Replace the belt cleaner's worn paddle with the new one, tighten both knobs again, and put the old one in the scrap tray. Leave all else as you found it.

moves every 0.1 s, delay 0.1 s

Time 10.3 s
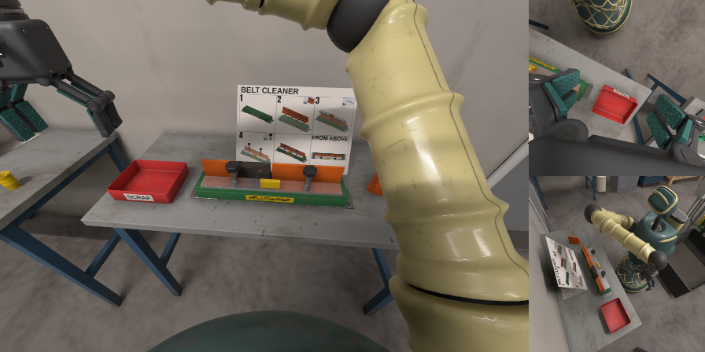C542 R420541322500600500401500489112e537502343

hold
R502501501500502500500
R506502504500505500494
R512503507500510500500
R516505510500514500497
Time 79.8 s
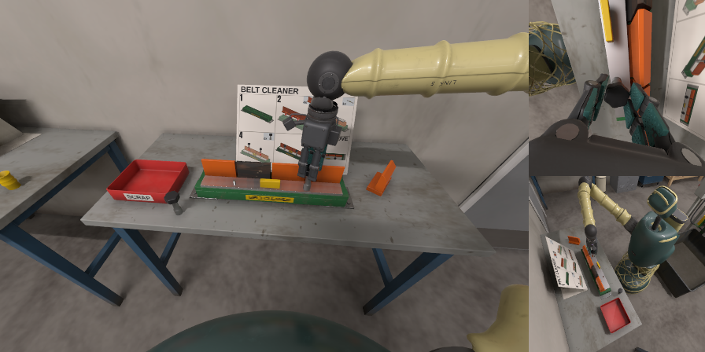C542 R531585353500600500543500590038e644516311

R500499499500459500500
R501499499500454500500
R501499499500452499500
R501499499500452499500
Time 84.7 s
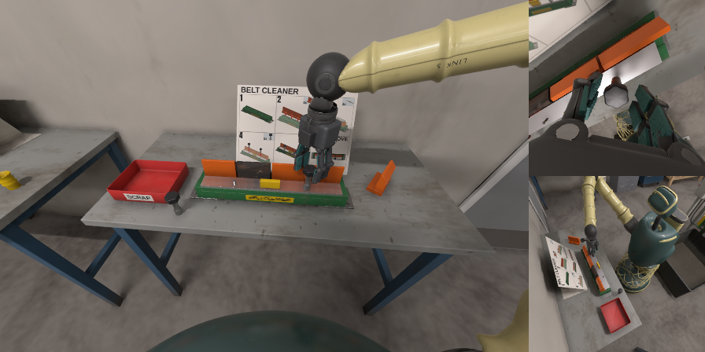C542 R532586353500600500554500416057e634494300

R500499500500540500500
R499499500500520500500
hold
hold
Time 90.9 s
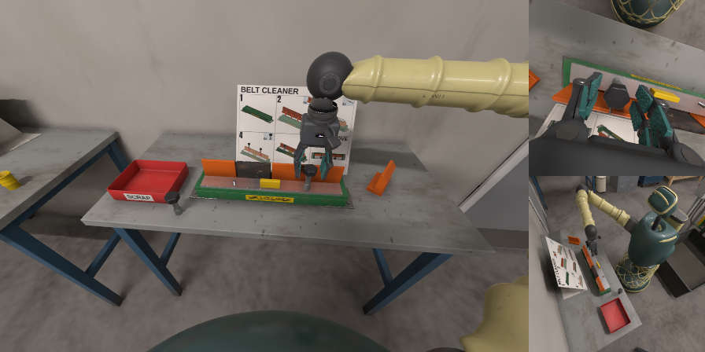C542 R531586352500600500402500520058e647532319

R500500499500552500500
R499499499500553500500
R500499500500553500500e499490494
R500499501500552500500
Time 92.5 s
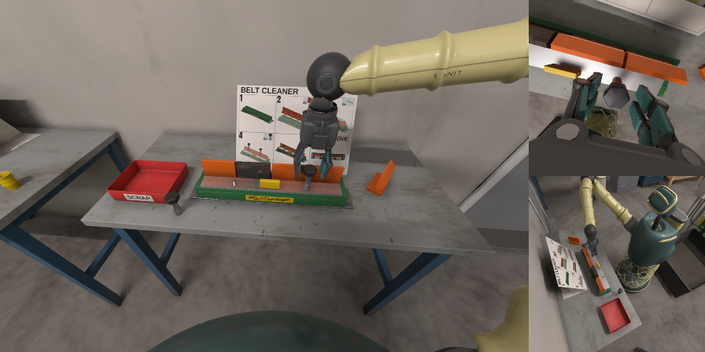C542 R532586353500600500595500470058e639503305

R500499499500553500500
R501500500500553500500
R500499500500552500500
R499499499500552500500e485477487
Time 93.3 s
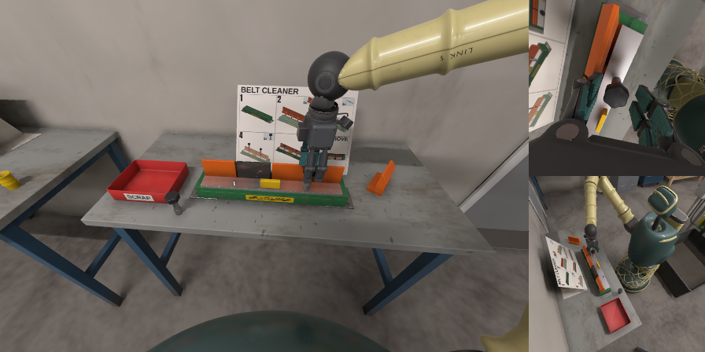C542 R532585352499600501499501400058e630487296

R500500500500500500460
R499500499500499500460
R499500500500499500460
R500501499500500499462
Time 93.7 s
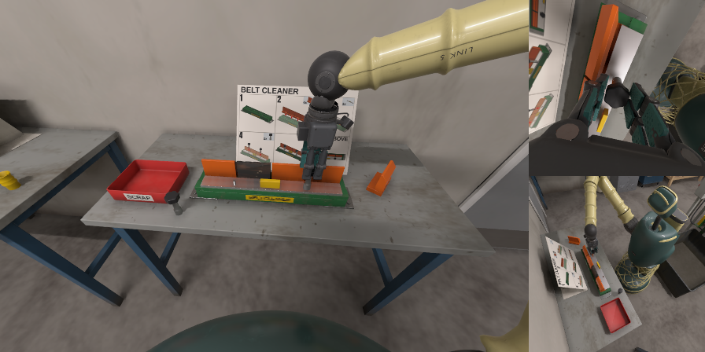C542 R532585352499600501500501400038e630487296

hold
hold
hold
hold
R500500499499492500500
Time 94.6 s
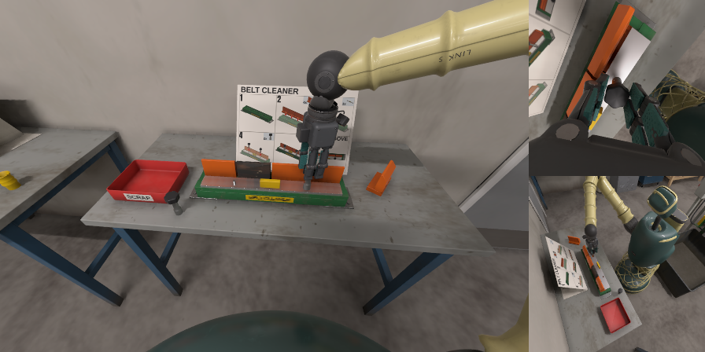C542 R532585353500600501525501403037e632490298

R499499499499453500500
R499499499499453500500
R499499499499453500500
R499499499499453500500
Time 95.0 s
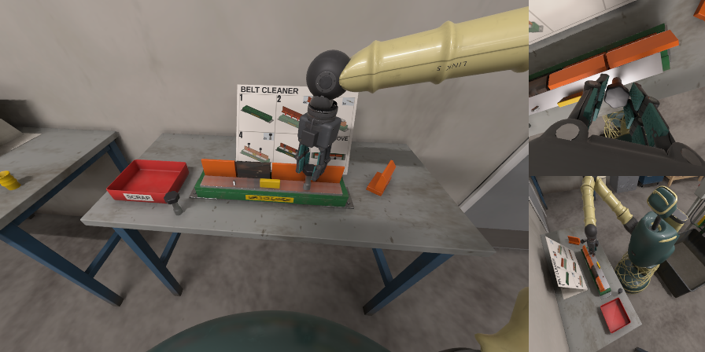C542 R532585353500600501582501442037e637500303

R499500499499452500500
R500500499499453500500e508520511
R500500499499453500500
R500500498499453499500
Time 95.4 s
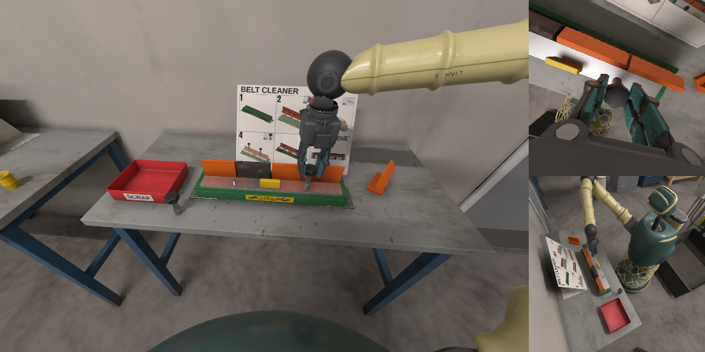C542 R532585353499600501600501509037e642508307

R500499498499453499500
R500499498500453499500
R500499499500455499500e504516509
R500498499500465499500
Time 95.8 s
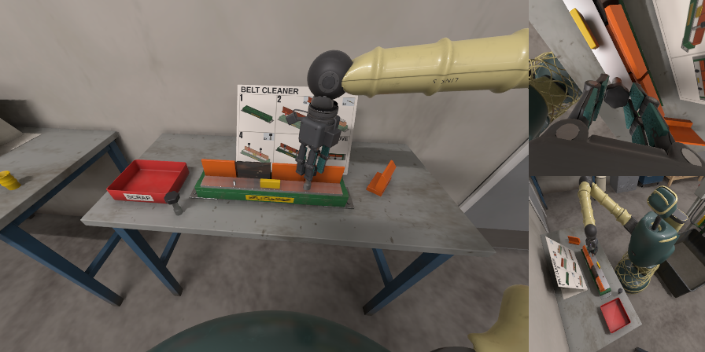C542 R532585353499600500569500572037e644515310

R500497498500473499500
R500497498500469499500
R500497499500459499500
R500497499500454499500
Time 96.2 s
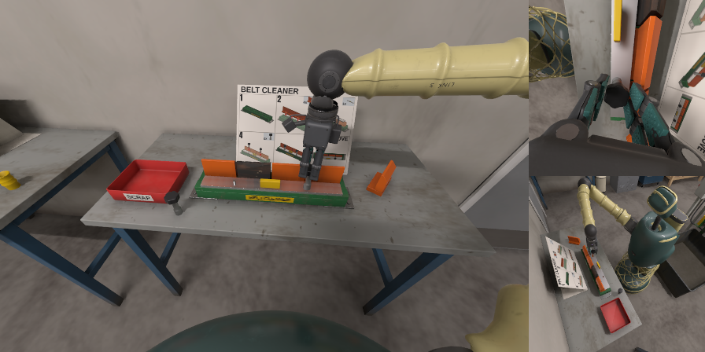C542 R531585353500600500526500597037e645520313

R501497499500453500500
R501497499500453500500
R501497499501453500500e502513506
R500497499501453500500
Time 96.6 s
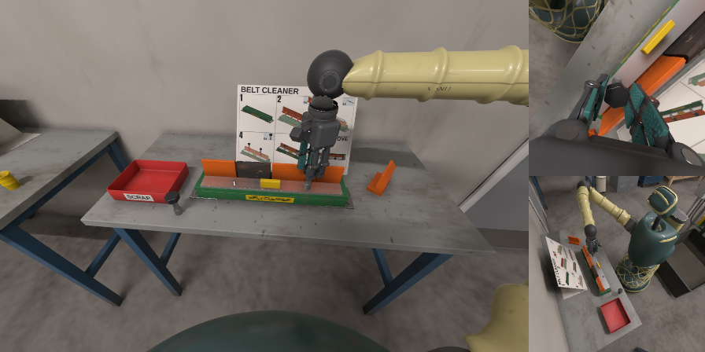C542 R531585353500600499450500587037e646526316

R500497499501453500500
R500498500501453500500
R501498500501454500500e502513505
R501498500501453500500
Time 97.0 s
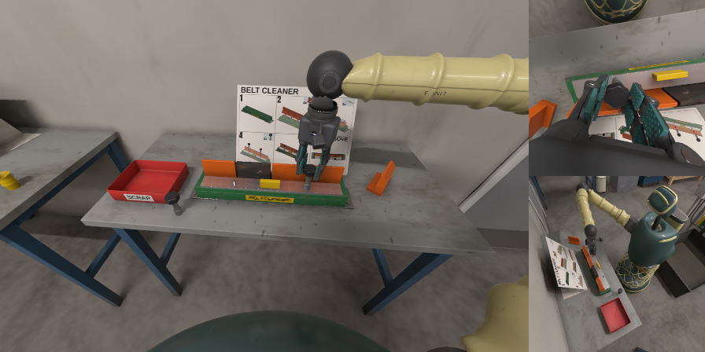C542 R531585353500600500406500533037e647531319

R501497500500453500500
R501497500500453500500
R501497500500456500500
R500497500500473500500
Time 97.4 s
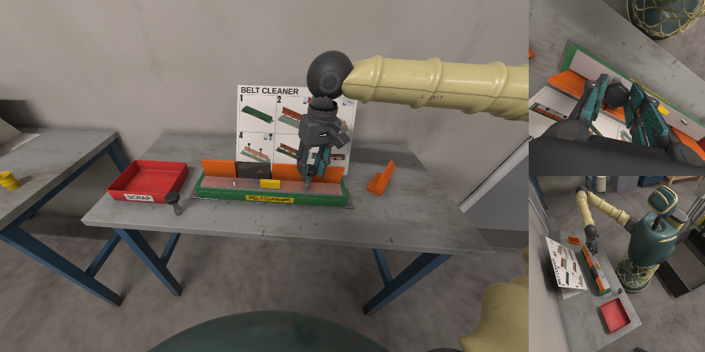C542 R531585352500600500404500473037e647534320

R500497500500490500500
hold
hold
R500497500500501500520
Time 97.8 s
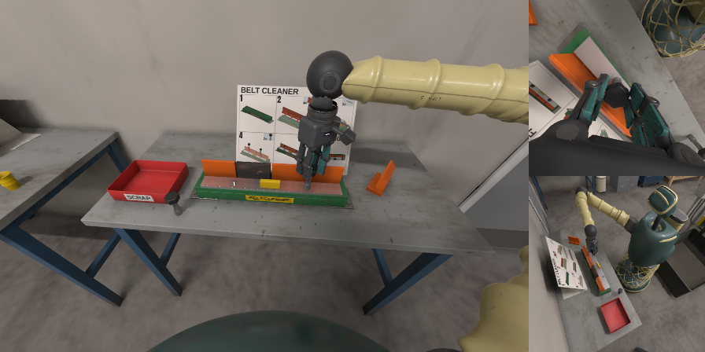C542 R531585352500600500414500449037e647536321

hold
R500498500
hold
R500501500500501500500
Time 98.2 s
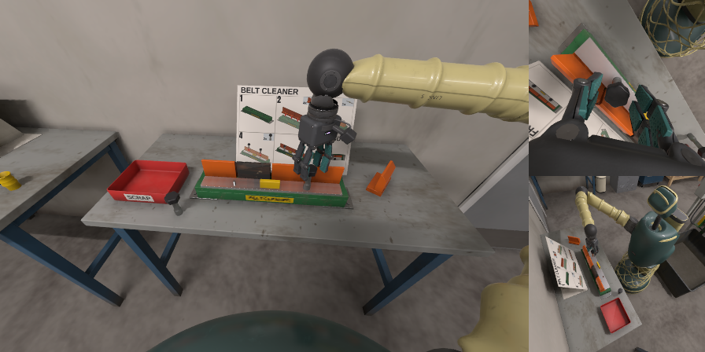C542 R532584352500600500413500450058e647535321

R500502500500506500500
R500502499500514500500
R499502499500530500500e500498498
R499500500500544500500
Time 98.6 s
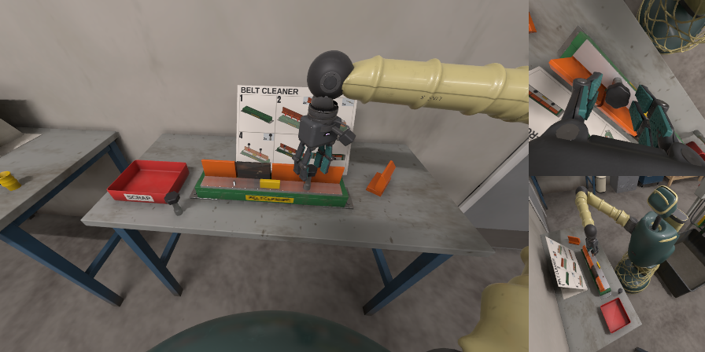C542 R532585352500600500409500459057e647535320

R499499500500551500500
R499499500500552500500
R499500500500552500500
R500500500500553500500e499489495
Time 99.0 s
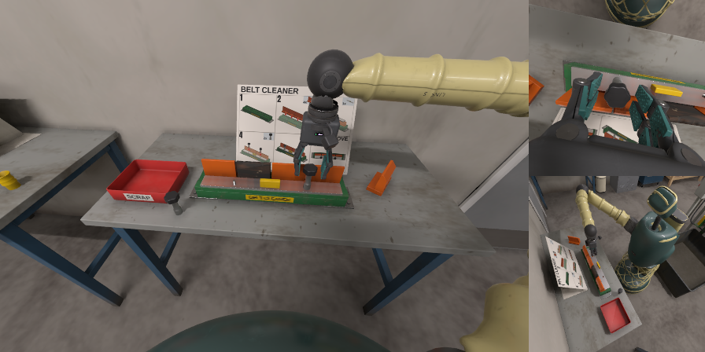C542 R531585353500600500408500538057e647529318

R500499499500553500500
R499500499500552500500
R499500500500552500500e497488495
R499499500500552500500
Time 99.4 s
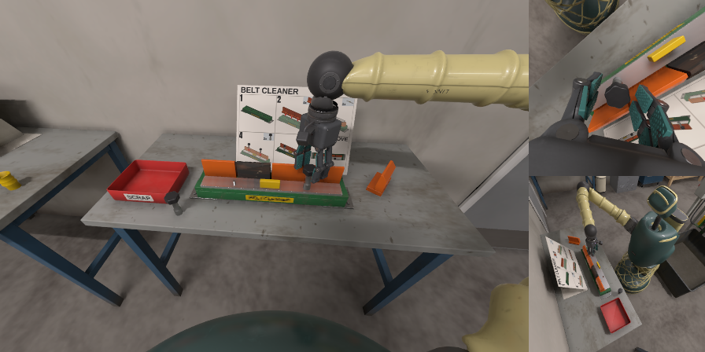C542 R531585353500600500453500588057e646525316

R500499499500552500500
R500499499500552500500
R499499500500552500500e496487493
R499499500500553500500
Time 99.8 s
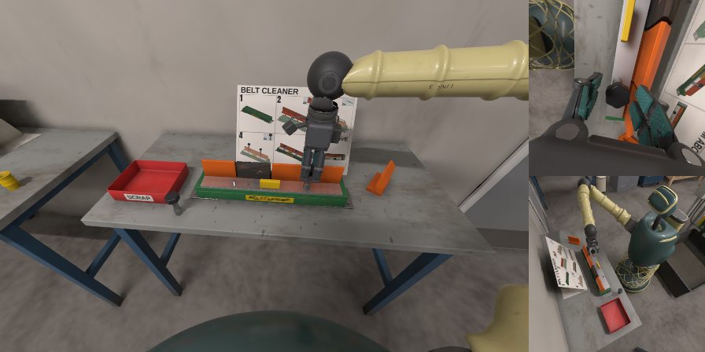C542 R531585353500600499529501596057e645519313

R500500500500553500500
R500499499500552499500e495484493
R500500500500552499500
R500500500500552500500
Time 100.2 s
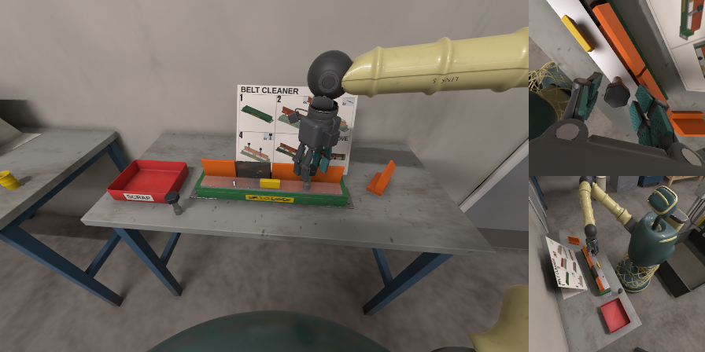C542 R532585353500600499593500537058e642511309

R500499500501552500500
R500499499500552500500e493482490
R499500500500553500500
R500500501500552500500
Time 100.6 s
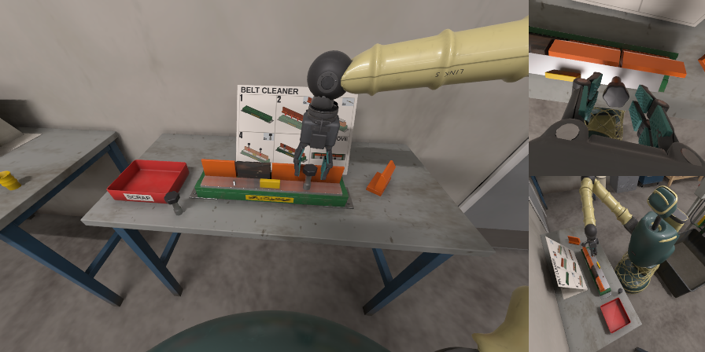C542 R532585353499600500592500460057e639503304

R500499500500552500500e488478489
R499498500500552500500
R499499500500553500500e485476487
R499500500500549499500
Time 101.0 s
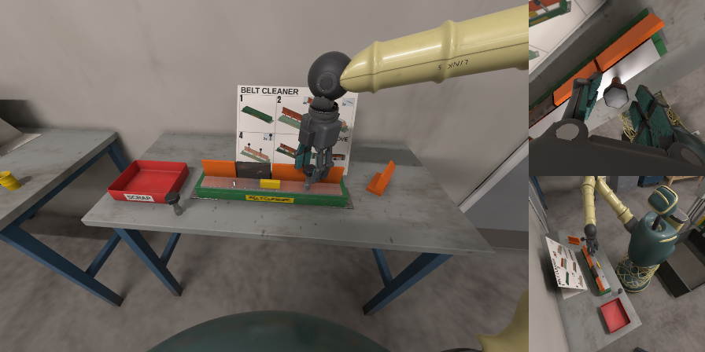C542 R532585353499600500545500411057e635495300

R500500500500531499500
R500499500
hold
R500500500500500500460
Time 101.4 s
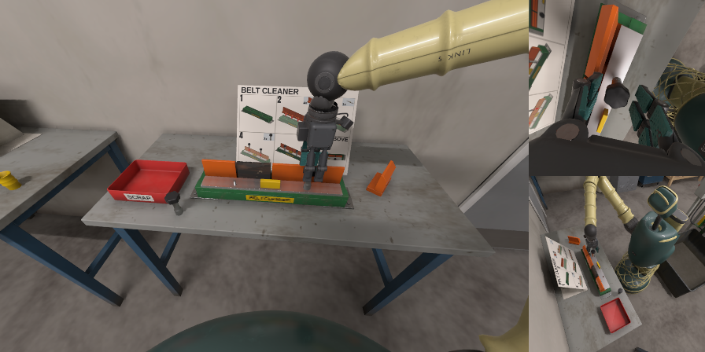C542 R532585353500600500499500400057e630488297

R499500500500500500460
R499500500500499500460
R500500500500499500490
R500500500500500500490
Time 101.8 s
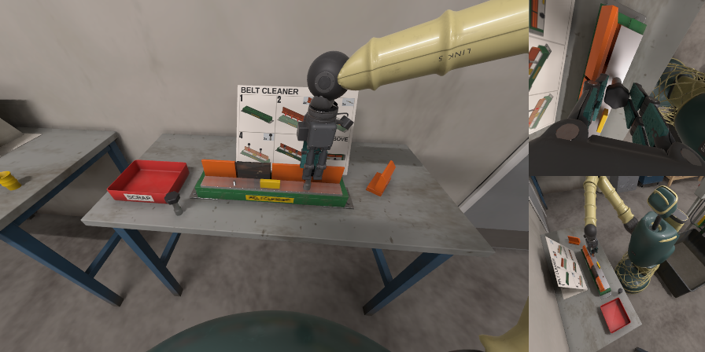C542 R532585353500600500500500400038e630488297

R499500500500500500490
hold
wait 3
R499499500500492500500
R499498500500483500500
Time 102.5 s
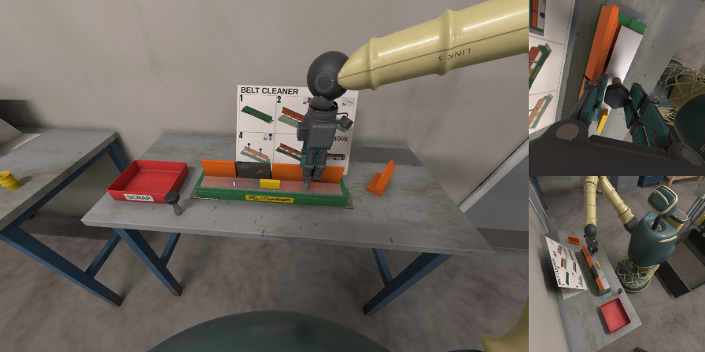C542 R532585353500600500501500400038e630488297

R499498500500470500500e512518509
R499499500500459500500
R499499500500454501500
R499499500500453501500
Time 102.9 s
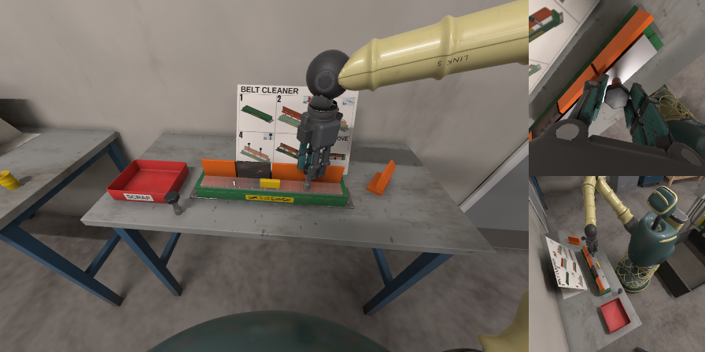C542 R532585353501600501549500413038e634494300

R499499499499452501500
R500498499500452500500
R500498499500453500500e511521511
R500499499500454500500
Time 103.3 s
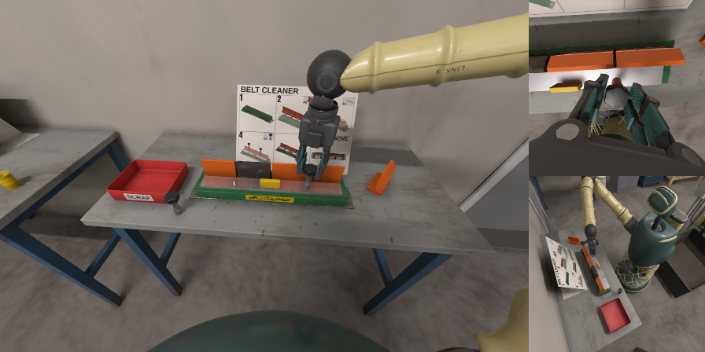C542 R532585353500600501594500466038e639503304

R500498499499453500500
R500498498499453500500
R501498498499453500500
R501499498500453500500
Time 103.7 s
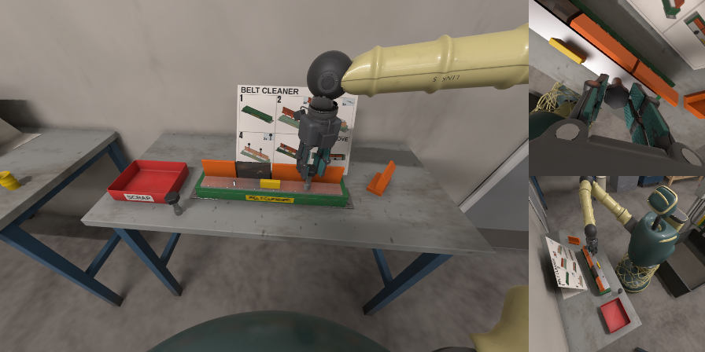C542 R532585353500600500594500535038e642511309

R500499499500453500500e505517508
R500499499499455499500
R500498499500465499500
R500497499500474499500
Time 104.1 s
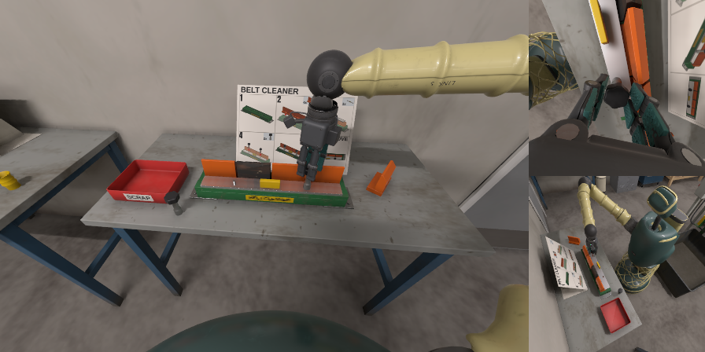C542 R531585353500600500551500586038e644517312

R501496499500469500500
R500496499500459500500
R501496499500453499500e503513507
R501496499500453499500
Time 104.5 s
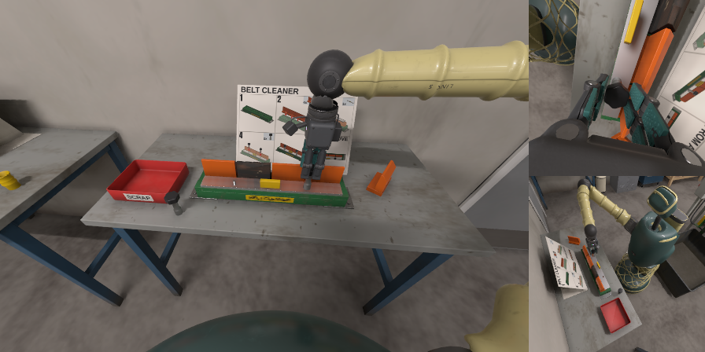C542 R531585353500600500501500600038e645521314

R501496499500453500500
R501496499500453500500
R501496499501453500500
R501496499501453500500e502511505
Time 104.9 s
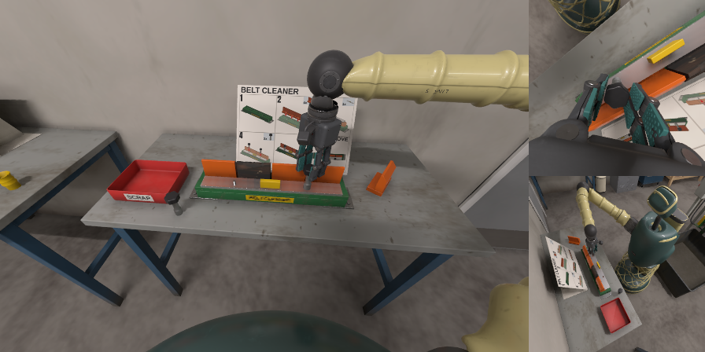C542 R531585353500600499436500577038e646527316

R500496499501453500500
R500496500501453500500
R500496500501453500500
R499500500500453500500e500513506
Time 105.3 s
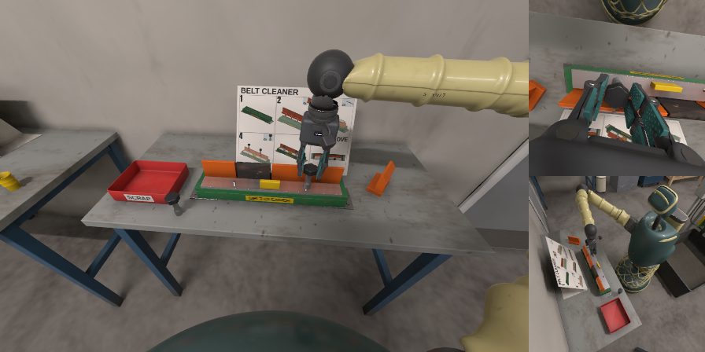C542 R531584353500600500401500516038e647532319

R499501500500453500500
R500500500500456500500
R499499499500472500500
hold
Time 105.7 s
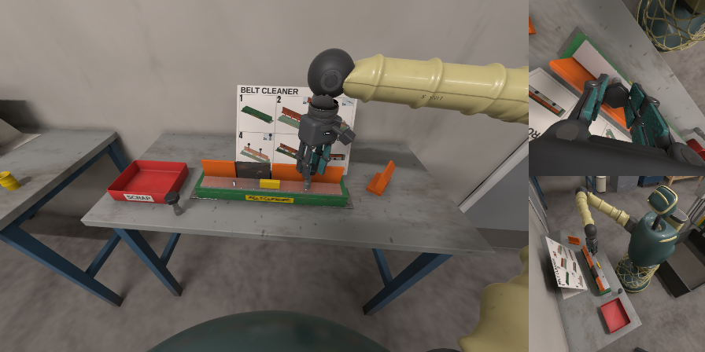C542 R531584352500600500413500451038e647536321

hold
R499499500500500500500
hold
R499497500
R499495500
R500492499
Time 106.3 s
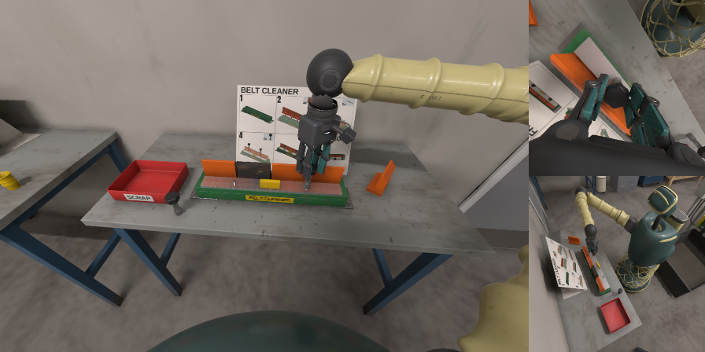C542 R531584352500600500413500450038e647536321

R500490499
R500489500
R500489500
R499491501
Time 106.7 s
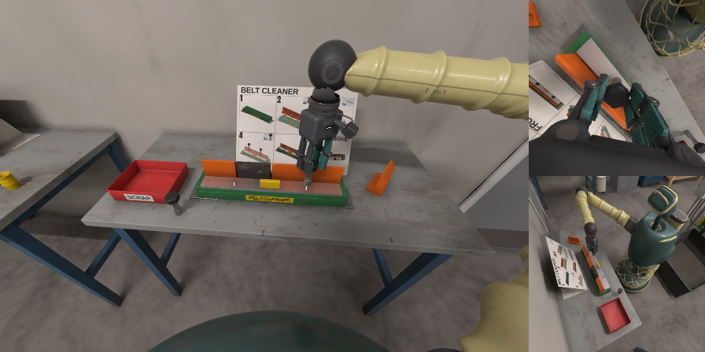C542 R531580352500600500413500450038e647535321

R499494501
R500497500
hold
hold
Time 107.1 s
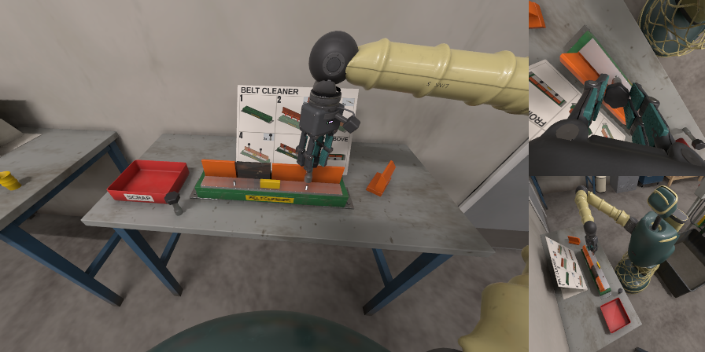C542 R531578353500600500413500450038e647534320

hold
R502500497
R507500493
R514499487
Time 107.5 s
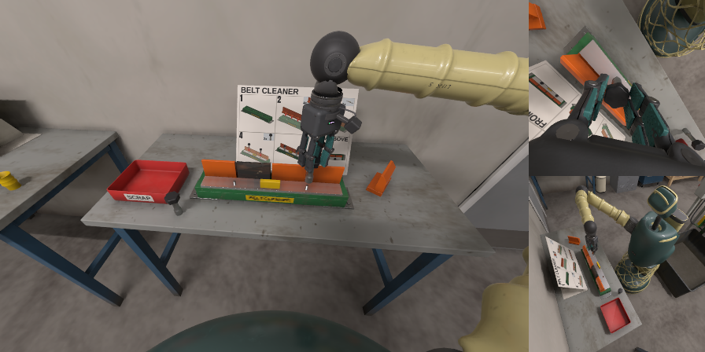C542 R533578351500600500413500450038e648534319

R520499482
R522500480
R523501480
R524502480e520515478
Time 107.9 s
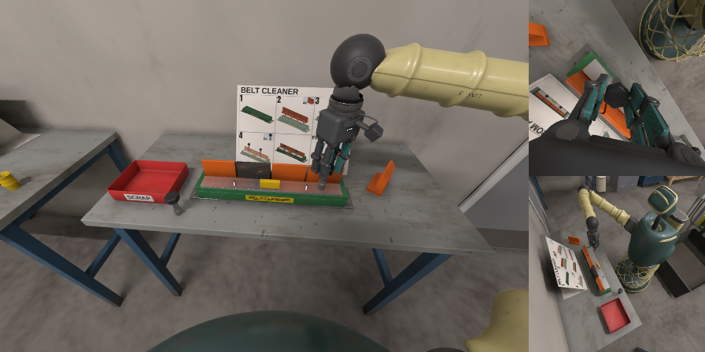C542 R541578344500600501413500450038e654537312

R525503481
R527507484
R527510487
R527513489
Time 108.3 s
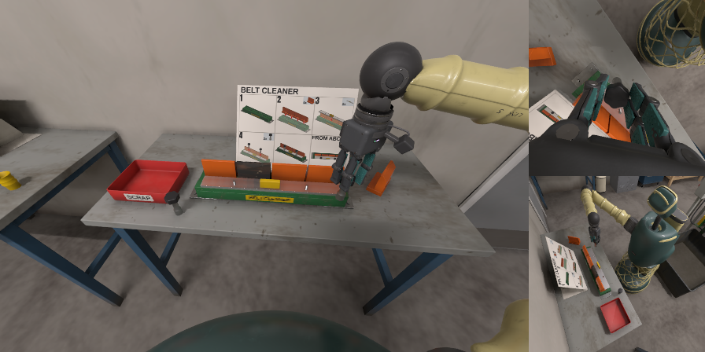C542 R552580337500600500413500450038e664544302

R527515490
R527516490
R526516490
R523515492
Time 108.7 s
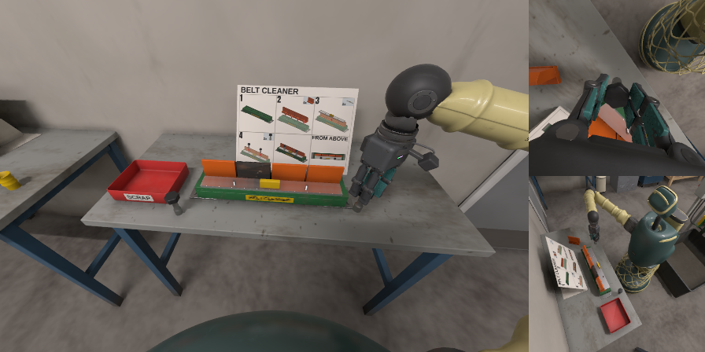C542 R566588332500600500413500450038e674556286

R519516494
R511516497
R504516499
R501515500
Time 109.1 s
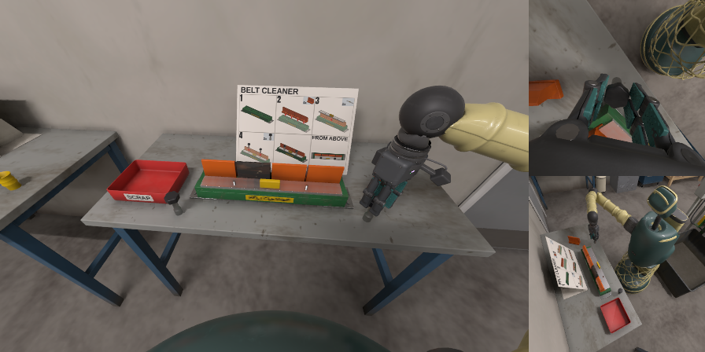C542 R571595330500600500413500450038e677561280

R500513499
R500510499
R499507500
R498505500
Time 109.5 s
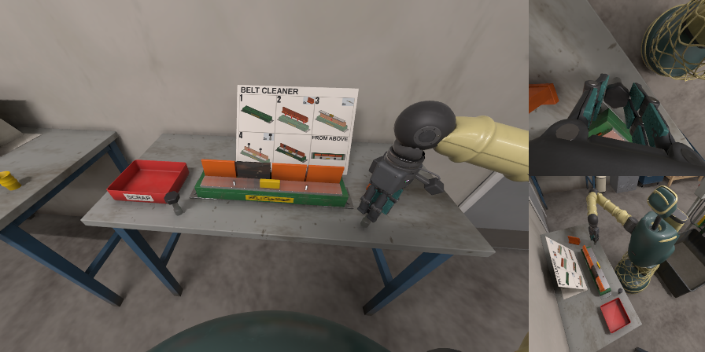C542 R572601330500600500413500450038e678563279

R498503500
R499502500
hold
hold
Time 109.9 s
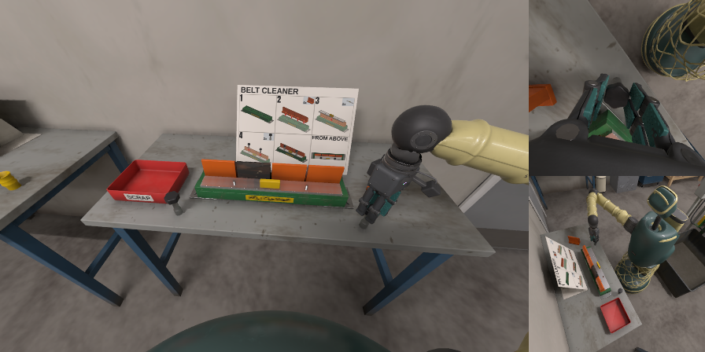C542 R571602330500600500413500450038e678564279

R499499500
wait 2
R499500500500500500515
R499500500500500500504
hold
